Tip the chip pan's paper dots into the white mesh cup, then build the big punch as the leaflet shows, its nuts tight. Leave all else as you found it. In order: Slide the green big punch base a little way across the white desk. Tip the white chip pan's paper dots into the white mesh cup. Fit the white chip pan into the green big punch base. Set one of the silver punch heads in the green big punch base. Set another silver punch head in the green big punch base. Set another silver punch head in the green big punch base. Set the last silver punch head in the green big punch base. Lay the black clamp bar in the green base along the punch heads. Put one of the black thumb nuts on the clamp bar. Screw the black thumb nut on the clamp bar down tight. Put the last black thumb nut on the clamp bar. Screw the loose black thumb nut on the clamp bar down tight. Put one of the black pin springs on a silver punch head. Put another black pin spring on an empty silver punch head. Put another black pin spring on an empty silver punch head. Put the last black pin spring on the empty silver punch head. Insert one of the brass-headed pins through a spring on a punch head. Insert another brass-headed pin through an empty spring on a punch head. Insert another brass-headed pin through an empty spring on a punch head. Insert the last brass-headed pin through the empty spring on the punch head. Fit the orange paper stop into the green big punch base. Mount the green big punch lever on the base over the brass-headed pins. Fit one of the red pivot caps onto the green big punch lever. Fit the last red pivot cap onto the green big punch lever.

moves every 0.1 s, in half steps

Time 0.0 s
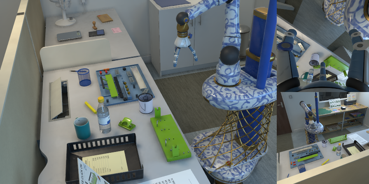C532 R551716675499600500539500408142t500418647i571541647m429541647e625635705

hold
R500496500
R500486500e500486500
R500472500e500470500
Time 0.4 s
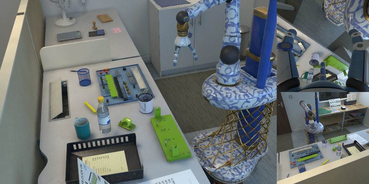C532 R551714675499600500539500408142t500418647i571541647m429541647e625635705

R500460500e500460500
R500450500e503458500
R500450500e503458500
R500452500e500458500
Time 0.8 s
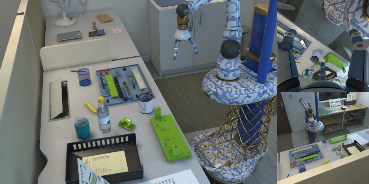C532 R551704675499600500539500408142t500418647i571541647m429541647e626626705

R500456500e500458500
R500458500e500458500
R500460500e500458500
R500460500e500458500
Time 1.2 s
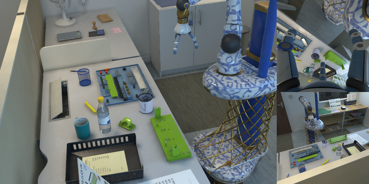C532 R551695675499600500539500408142t500418647i571541647m429541647e626617705

R500458500e500458500
R500458500e500458500
R500460500e500458500
R500460500e500458500
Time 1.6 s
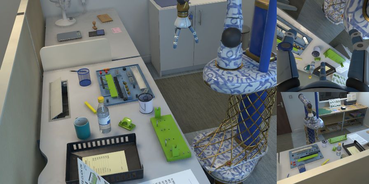C532 R551686675499600500539500408142t500418647i571541647m429541647e626608705

R500464500e497458500
R500476500e497462500
R500490500
hold
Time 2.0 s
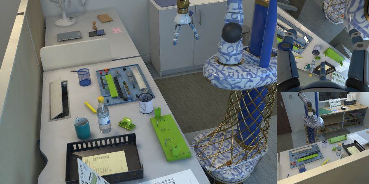C532 R551682675499600500539500408142t500418647i571541647m429541647e625601705

hold
hold
hold
B501501499
B504508494
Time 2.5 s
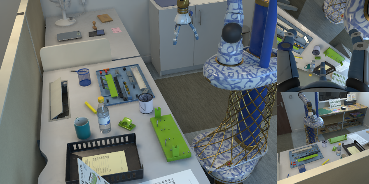C532 R551682675499600500539500408142t500418647i571541647m429541647e625601705

B510521486
B516534478
B521544471
B525550467
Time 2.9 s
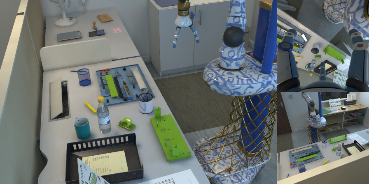C532 R551682663499600500532500405142t500418647i571541647m429541647e627601691

B526552466
B525550467
B521543472
B516532478
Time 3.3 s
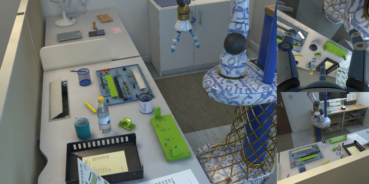C532 R549682649499600500524500403142t500418647i571541647m429541647e627601668

B510520487
hold
hold
hold
